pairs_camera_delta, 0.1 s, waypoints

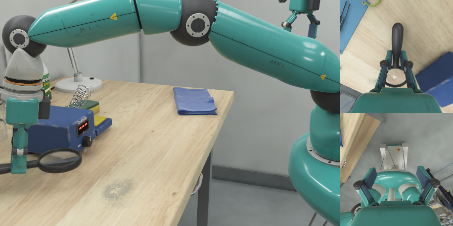R 398 -227 1126, 0 94 35, 88 -16 44, 96. L -282 92 681, -16 95 28, -39 -32 86, 20. Camera 1270, 0 -94 -35

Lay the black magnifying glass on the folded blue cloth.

R: position x=+0 y=+0 z=+0 | L: position x=+61 y=+0 z=+0 rotation rx=+0.2 ry=+0.3 rz=+0.1 grip=-20
